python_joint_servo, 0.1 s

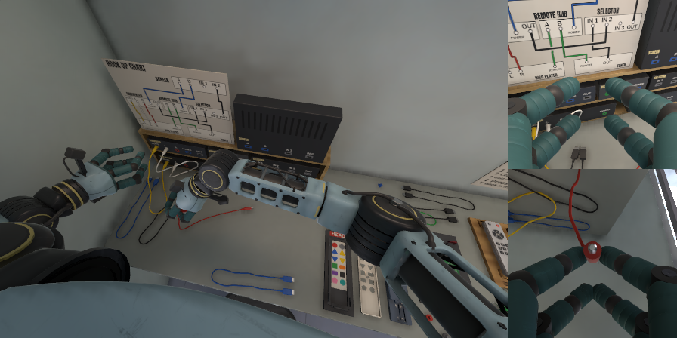R joints 60 -14 -89 73 78 -53 -119, 288 295 1057, -22 60 -77, -94 -33 0, 7, tips 19 -11 131, 19 12 131, -19 6 130, -19 -6 131. L joints 52 131 -106 139 -104 -31 -96, 344 405 1162, 94 -17 -31, -17 -98 0, 20, tips 19 18 131, 19 -18 131, -19 -18 131, -19 19 131. Torso joints 884. Base. Head 17 54. Camera 121 25 1574, 55 17 -81, 29 -96 0
right.servo_j([1.044, -0.244, -1.549, 1.277, 1.355, -0.929, -2.071])
right.gripper.move(0.007)
right.move_thumb(0.019, -0.011, 0.131)
right.move_index(0.019, 0.012, 0.131)
right.move_middle(-0.019, 0.006, 0.130)
right.move_ring(-0.019, -0.006, 0.131)
left.servo_j([0.899, 2.284, -1.856, 2.431, -1.808, -0.533, -1.671])
left.gripper.move(0.020)
left.move_thumb(0.019, 0.018, 0.131)
left.move_index(0.019, -0.018, 0.131)
left.move_middle(-0.019, -0.018, 0.131)
left.move_ring(-0.019, 0.019, 0.131)
torso.move(0.884)
base.move(0.000, 0.000, 0.000)
head.move(0.299, 0.950)

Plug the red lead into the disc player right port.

right.servo_j([1.039, -0.243, -1.552, 1.277, 1.351, -0.925, -2.072])
right.gripper.move(0.000)
right.move_thumb(0.019, -0.006, 0.130)
right.move_index(0.020, 0.005, 0.128)
right.move_middle(-0.019, 0.001, 0.128)
right.move_ring(-0.019, 0.000, 0.128)
left.servo_j([0.905, 2.275, -1.865, 2.425, -1.802, -0.533, -1.681])
left.gripper.move(0.019)
left.move_middle(-0.019, -0.019, 0.131)
torso.move(0.858)
